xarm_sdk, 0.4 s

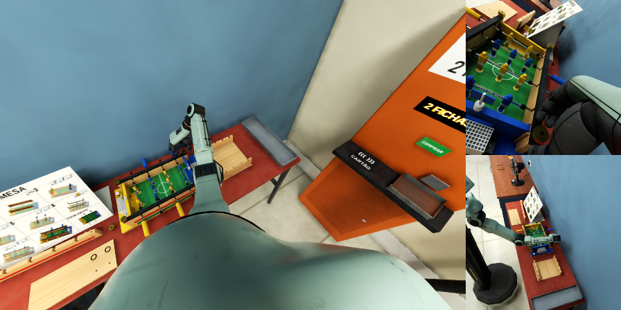R 716 24 109, 0 0 -100, 7 100 0, 40, tips 19 26 149, 30 85 150, 8 85 150, -13 49 79. Base. Head -23 54. Camera 98 -28 815, 55 -23 -80, -38 -92 0
arm.set_servo_cartesian([716.1, 24.1, 109.0, 179.9, 0.0, 176.1])
arm.set_gripper_position(296)
arm.move_thumb(19.5, 26.1, 148.5)
arm.move_index(30.5, 85.3, 149.9)
arm.move_middle(8.2, 85.4, 149.6)
arm.move_ring(-13.3, 48.6, 79.3)
base.move(0.0, 0.0, 0.0)
head.move(-22.6, 53.6)

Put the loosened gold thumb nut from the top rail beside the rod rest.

arm.set_servo_cartesian([716.3, 24.3, 108.5, 179.5, 0.4, 150.4])
arm.set_gripper_position(298)
arm.move_thumb(19.7, 26.5, 148.5)
arm.move_index(30.5, 85.4, 149.9)
arm.move_middle(8.2, 85.5, 149.5)
arm.move_ring(-13.3, 48.6, 78.7)
base.move(-0.1, 0.0, 0.0)
